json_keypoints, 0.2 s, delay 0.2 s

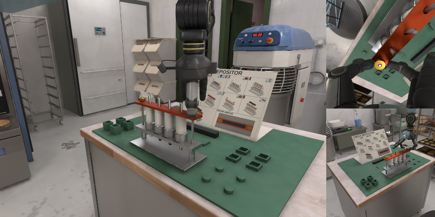R 523 15 1086, 5 2 -100, 90 42 5, 33, tips 0 -29 158, 30 122 159, 0 28 160, -30 124 157. Camera -15 -260 1277, 78 56 -28, 58 -82 -2
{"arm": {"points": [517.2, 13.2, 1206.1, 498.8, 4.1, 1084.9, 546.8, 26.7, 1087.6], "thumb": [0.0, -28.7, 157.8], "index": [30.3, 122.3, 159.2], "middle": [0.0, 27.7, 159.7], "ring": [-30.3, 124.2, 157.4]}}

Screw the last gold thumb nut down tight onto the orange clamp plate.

{"arm": {"points": [518.0, 10.0, 1205.9, 504.8, -1.4, 1084.8, 539.9, 30.7, 1087.3], "thumb": [0.0, -28.1, 157.2], "index": [30.3, 124.4, 157.1], "middle": [0.0, 20.8, 159.1], "ring": [-30.3, 124.3, 157.3]}}
